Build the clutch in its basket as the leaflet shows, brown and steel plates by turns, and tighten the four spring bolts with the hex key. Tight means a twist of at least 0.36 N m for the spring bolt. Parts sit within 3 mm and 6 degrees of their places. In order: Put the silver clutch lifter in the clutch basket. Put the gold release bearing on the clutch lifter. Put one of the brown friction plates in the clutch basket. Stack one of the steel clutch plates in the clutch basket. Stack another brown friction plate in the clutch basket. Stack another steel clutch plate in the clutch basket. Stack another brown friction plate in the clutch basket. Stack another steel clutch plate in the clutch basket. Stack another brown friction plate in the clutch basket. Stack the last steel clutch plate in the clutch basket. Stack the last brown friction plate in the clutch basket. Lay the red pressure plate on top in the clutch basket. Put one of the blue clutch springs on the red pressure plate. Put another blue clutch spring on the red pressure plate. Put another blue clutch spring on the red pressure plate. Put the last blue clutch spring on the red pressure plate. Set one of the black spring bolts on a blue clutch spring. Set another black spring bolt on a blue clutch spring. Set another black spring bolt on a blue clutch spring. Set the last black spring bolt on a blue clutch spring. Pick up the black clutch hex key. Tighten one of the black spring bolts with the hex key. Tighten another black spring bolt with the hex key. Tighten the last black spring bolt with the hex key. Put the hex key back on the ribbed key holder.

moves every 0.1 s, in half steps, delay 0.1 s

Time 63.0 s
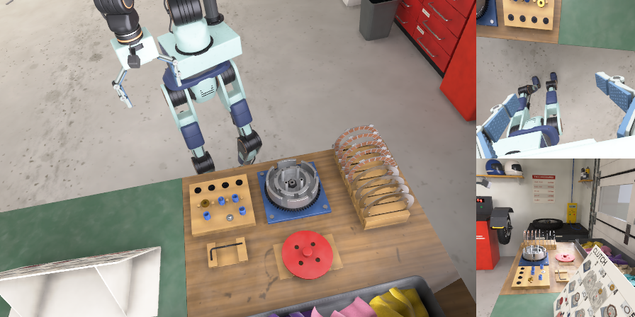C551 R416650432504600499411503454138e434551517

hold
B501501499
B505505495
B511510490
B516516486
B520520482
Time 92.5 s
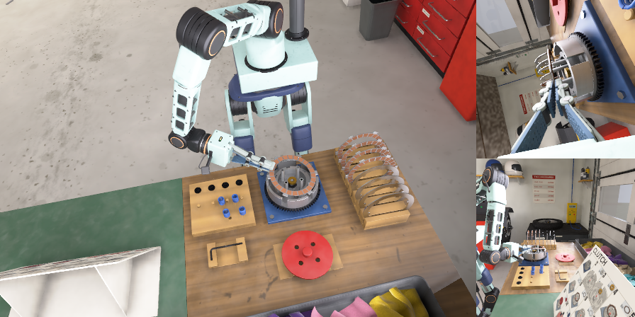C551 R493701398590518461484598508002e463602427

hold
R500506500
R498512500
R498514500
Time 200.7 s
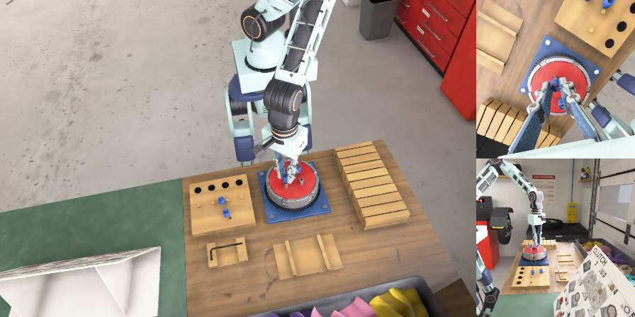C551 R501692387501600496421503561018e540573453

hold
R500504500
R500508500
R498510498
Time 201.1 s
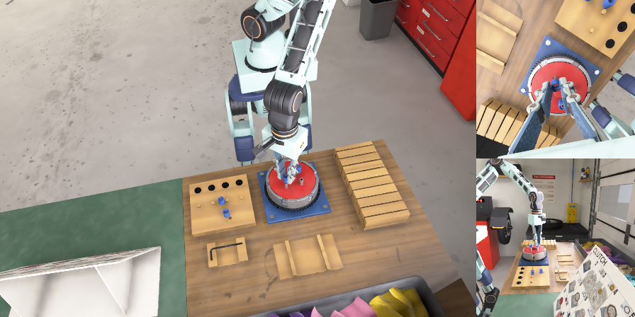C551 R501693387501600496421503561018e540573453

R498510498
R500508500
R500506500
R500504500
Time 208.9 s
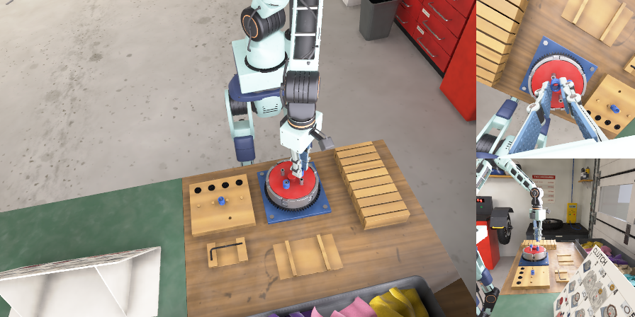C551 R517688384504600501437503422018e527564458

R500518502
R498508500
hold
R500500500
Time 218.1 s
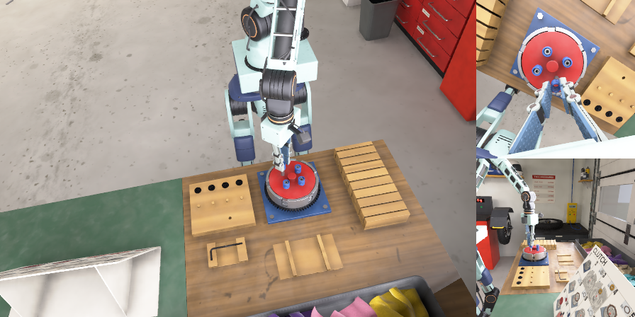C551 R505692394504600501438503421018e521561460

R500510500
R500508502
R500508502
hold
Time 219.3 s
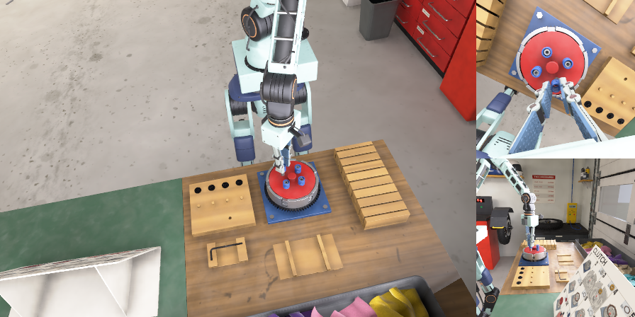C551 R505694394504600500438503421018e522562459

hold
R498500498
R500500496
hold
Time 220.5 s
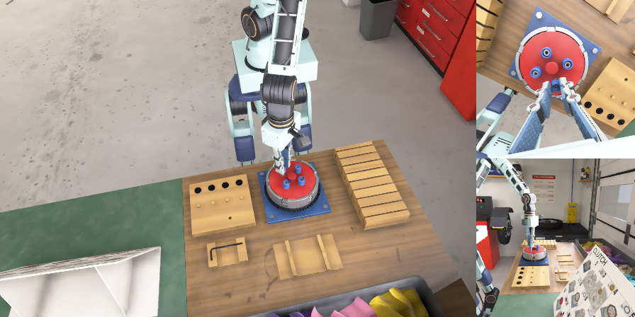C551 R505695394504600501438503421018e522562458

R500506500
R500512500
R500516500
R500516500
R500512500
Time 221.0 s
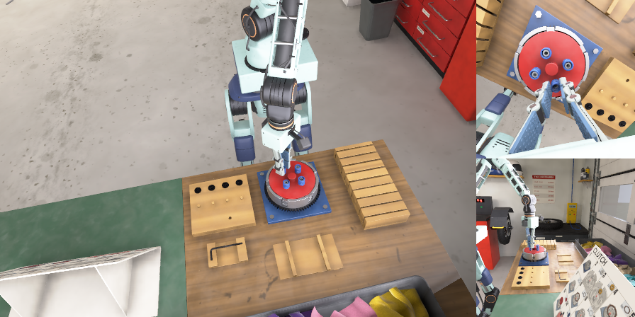C551 R505697393504600501438503421018e522563457

R500506500500500500514
R500502500500500500509
hold
hold
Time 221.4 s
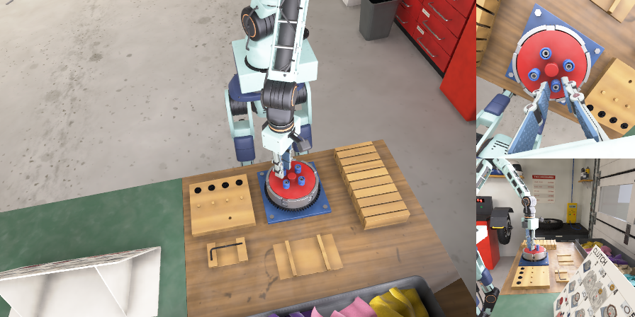C551 R505699393504600501438503421028e522564456

R500496500
R498482502
R492466502500498500500
R466456505500492500500
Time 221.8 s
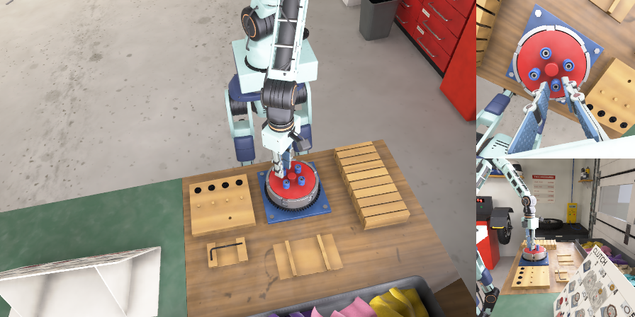C551 R505697394504600501438503421027e522563457

R436460508500486500493
R406476512500480498500e458488507
R392496513500476500500
R392520513500478500500
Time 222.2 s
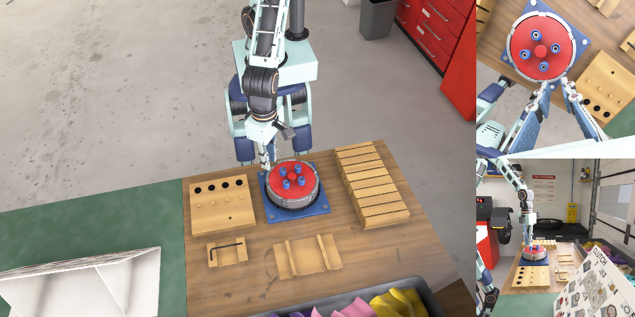C551 R492689395504600500447503415020e515559461

R404538512500480500500
R434554508500486502500
R462560503500492502500
R486552502
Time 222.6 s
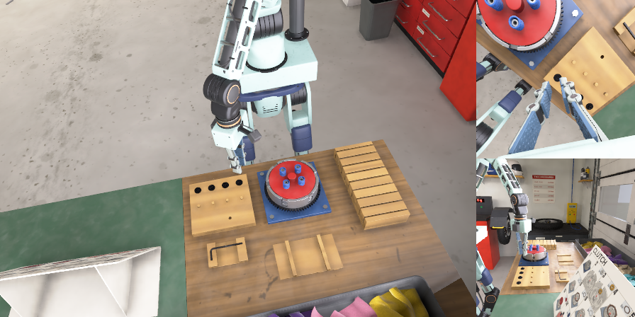C551 R473697398504600501460503409020e505562453

R496538502
R500524502
R500516500
R500508500
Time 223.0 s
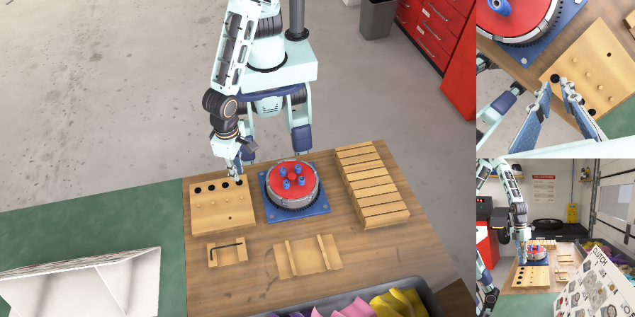C551 R471706398504600501461503408020e503566447

hold
hold
R502514500
R502530500e503516478
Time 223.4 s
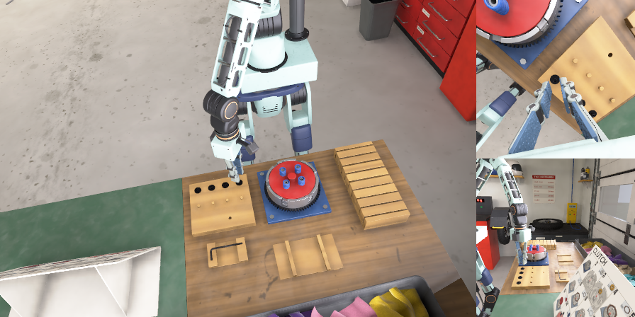C551 R471707398504600501461503408020e502567446

R502536502
R502534502
R500524502
R498514500
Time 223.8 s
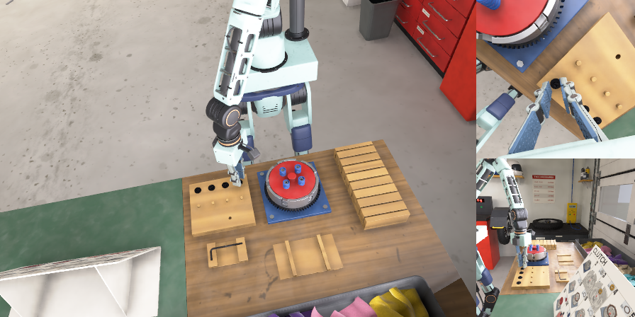C551 R471714399504600501461503408020e502571441

R500506502
hold
hold
R500502500500500500490
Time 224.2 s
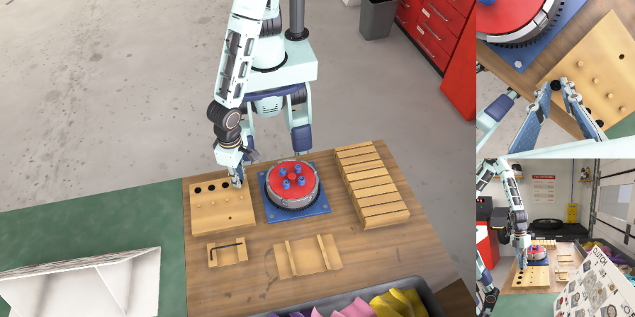C551 R471716399504600501461502408021e501571441

R500502500500500500490
R500502500502500500490
hold
R500504498500498500492
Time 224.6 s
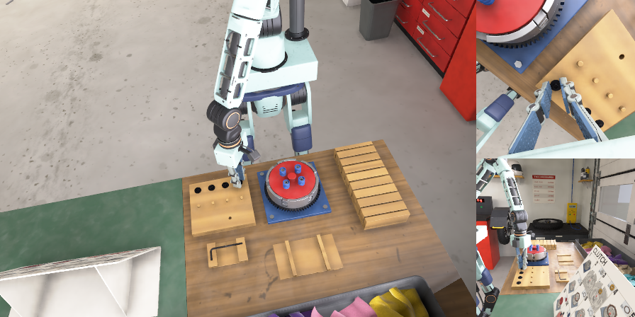C551 R471715399504600502461503408016e501571441

R500504498500498500493
R500504500500500500494
hold
hold
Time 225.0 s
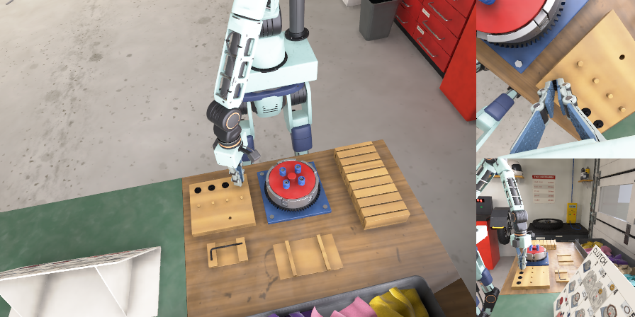C551 R471716399504600502461503408008e501571441

hold
R500500500
R500482500
R502458500
R512430500
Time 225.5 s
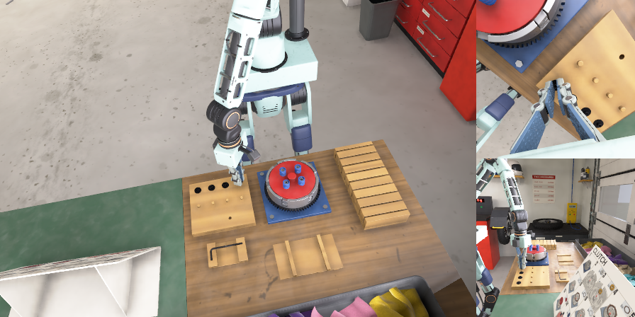C551 R471714399504600502461503408008e502571442

R522412499500502500500
R532422497
R536440497
R530460497502502500500
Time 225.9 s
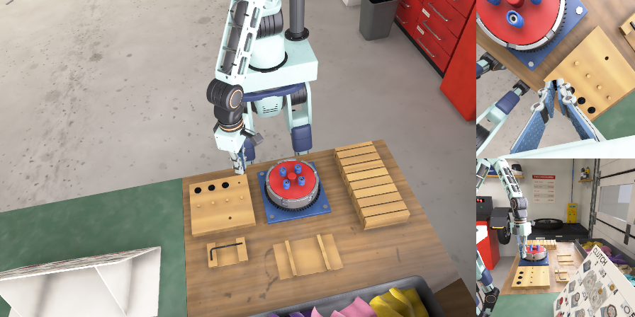C551 R476698399504600501461502408008e506562453

R518478498
R508490498
hold
hold
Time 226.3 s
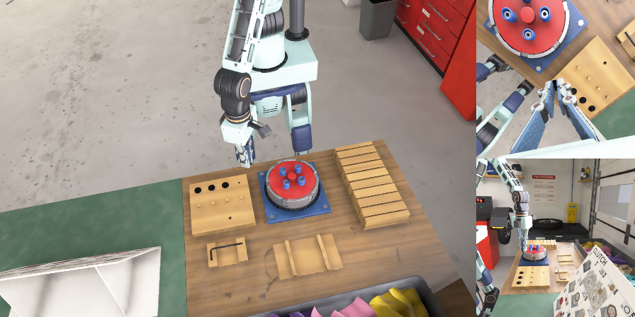C551 R480692398504600502460503409008e508559458

hold
R518498498500502500500e514500504
R540494497e522498513
R570488496500504500500e530494521
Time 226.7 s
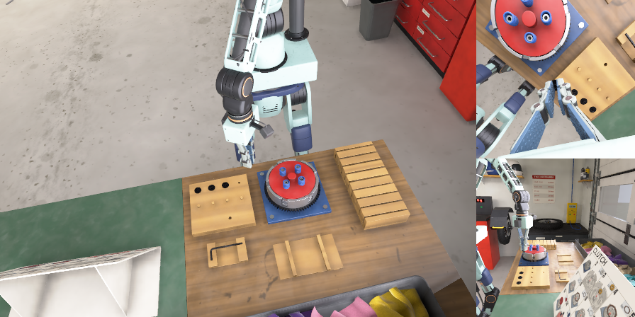C551 R483691398504600502459503409008e509560459

R592484494500506500500
R606482493500506500500
R604484493500504500500
R592488494500504500500
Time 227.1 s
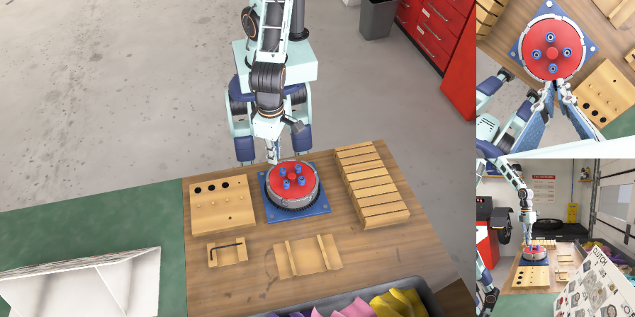C551 R503688396503600501455503411008e516558464

R572496498500504498500
R542512497
R518524496
R506526498
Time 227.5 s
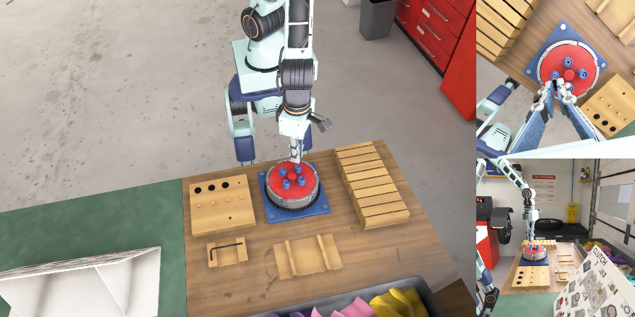C551 R516689396503600501453503412008e522559466

R502518500
hold
hold
hold
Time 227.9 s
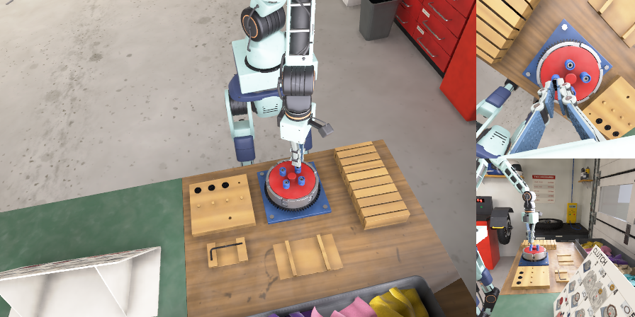C551 R517692395504600501454503411008e523560463

R500504500
R500510498
R500508498
R500506498
R500510500
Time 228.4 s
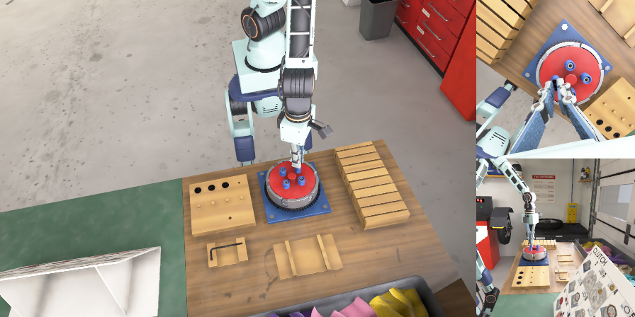C551 R517693395504600501454503411008e523561462

R500516500
R500512500e512506494
Re510504498
hold
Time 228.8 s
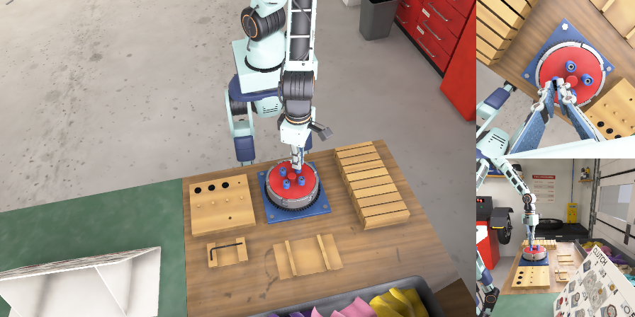C551 R517695395504600501454503411008e524562461

hold
hold
R498504500500508502500
R498504500500546502500
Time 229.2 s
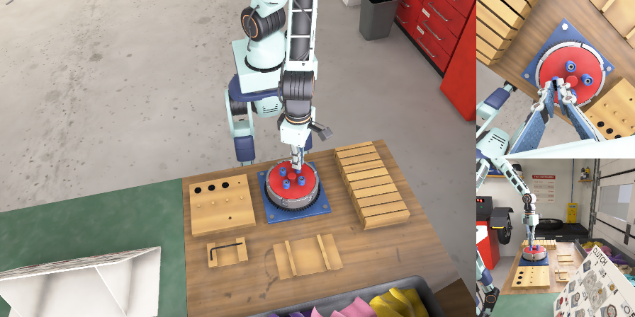C551 R517695395504600501453503412008e524562461

R498504500500588500500
R498504500500608500500
R500504500500612500500e542516503
R500504500500612500500
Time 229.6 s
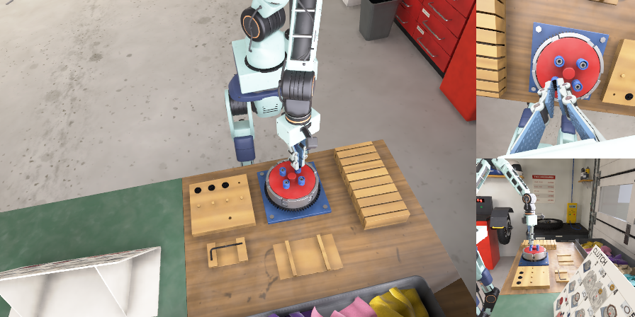C551 R514695396504600499410503457008e529563462

R500504500500610500500
R500504500502592500500
R500504500502570500500e534516501
R500504500500548500500
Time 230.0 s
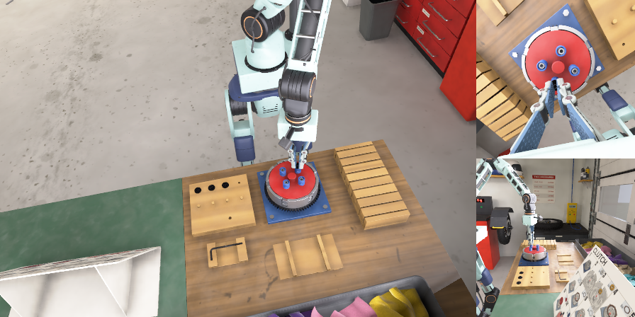C551 R511695398502600497405503530008e537566462

R500504500500528500512
hold
R502504500500504502500
hold
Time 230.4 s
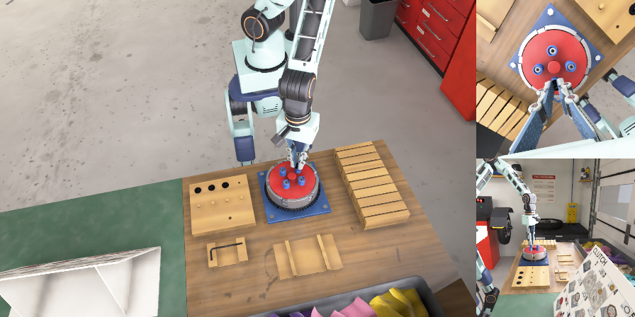C551 R511695399502600496412503546018e540568463

R500500502500500500500
R492484502500498500500
R480468502500494500500
R446470501500484500500
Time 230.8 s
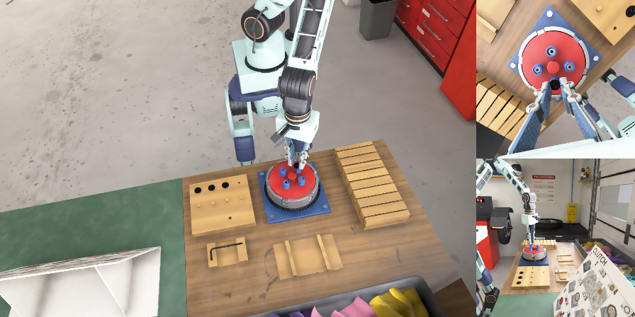C551 R510693399501600496411503546020e540567464

R408482500500472500500
R386494501502466500500e443490469
R376500503502462500500e441496463
R376502503500462500500e439500463
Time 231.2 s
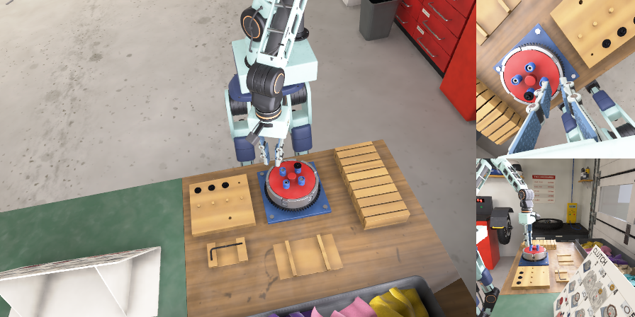C551 R490689398502600497403503526020e529563461

R376502503500462500500e437502464
R380512503500464502500e437510458
R392526501500466502500e441518455
R420548502498474502500e453526451
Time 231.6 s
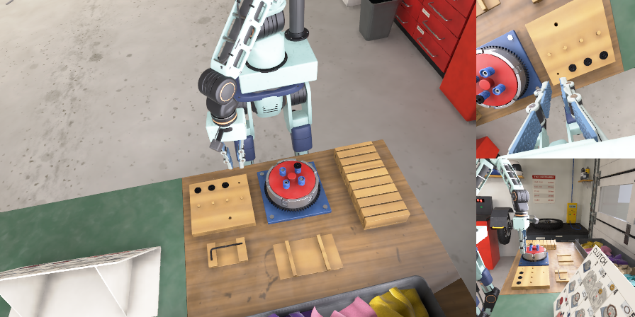C551 R464692398503600498400503498020e515564452

R456564503498486502500e467530453
R480558502500494502500
R492544500
R498528498
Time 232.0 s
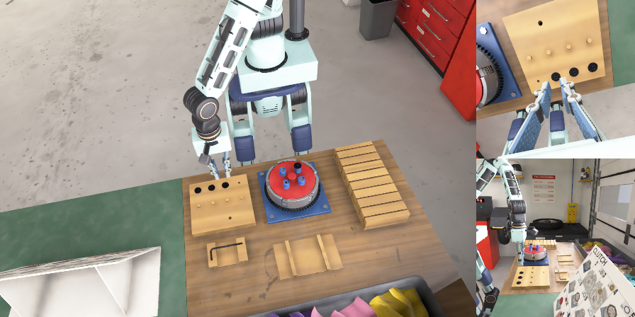C551 R455704398504600498401503488020e507571442

R500518500
R500508500
hold
hold
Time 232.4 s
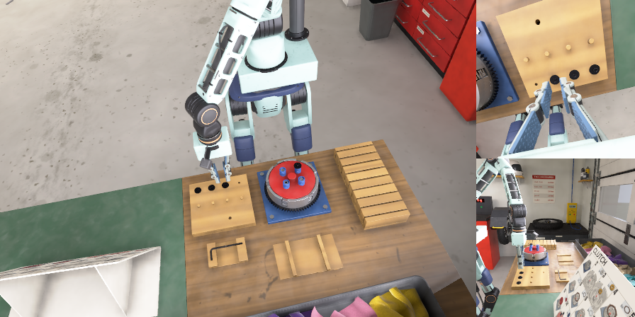C551 R455707398503600498401503488020e505573439

R502514500
R502530502
R502536502
R502532500
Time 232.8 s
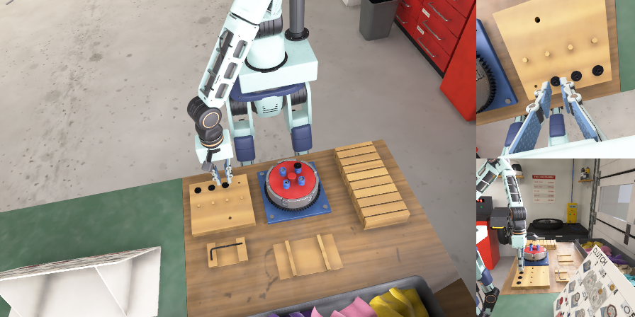C551 R455711398503600498401503488020e505574438

R502524500
R500514500
hold
hold
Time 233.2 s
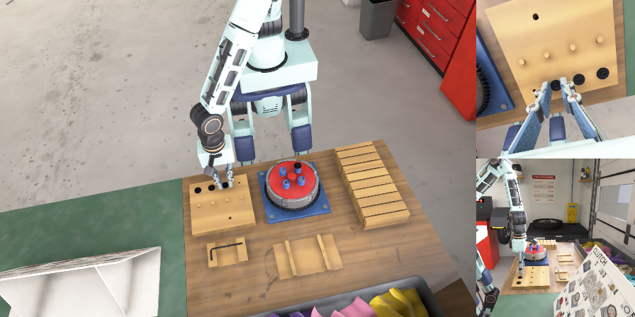C551 R456715398503600498401503488020e503577435

R500502500500498500480
hold
hold
hold
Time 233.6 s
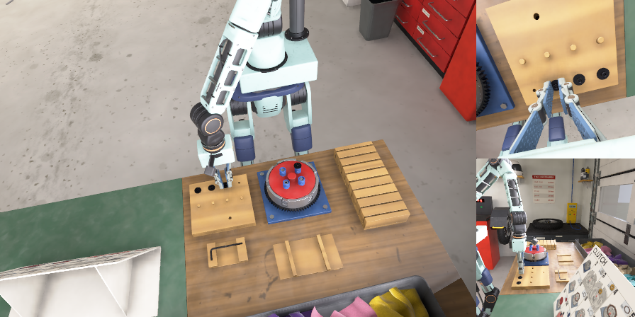C551 R456716398503600498401503487009e503577435

hold
hold
R500498500
R500480500
